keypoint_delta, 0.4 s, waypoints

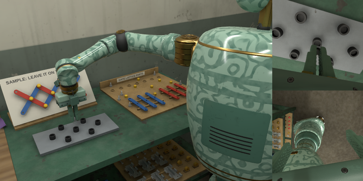R 704 296 908, 0 100 0, 82 0 -57, 110. L -272 550 925, 0 100 0, 84 0 55, 7. Base. Camera 628, -1 42 91, 100 3 0

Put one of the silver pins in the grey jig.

R500501501 L501517500494500498502500503 B500500500
